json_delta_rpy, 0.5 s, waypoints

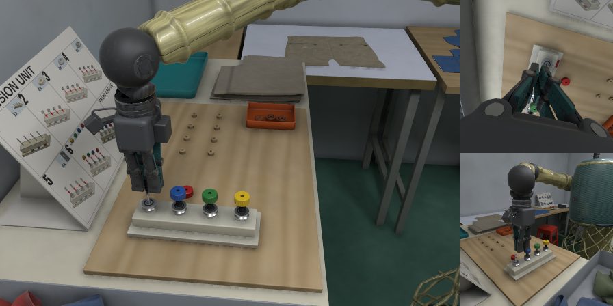R 771 373 940, 0 0 -100, 30 -95 0, 5. Base. Camera 374 843 1426, 36 -73 -58, -90 -44 0

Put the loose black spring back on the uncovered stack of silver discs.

{"arm": {"position": {"x": 21.5, "y": -18.3, "z": -10.1}, "rotation": {"roll": -0.1, "pitch": 0.0, "yaw": 0.0}, "grip": 0.06}, "base": {"forward": 0.2, "left": 0.0, "turn_left": 0.0}}
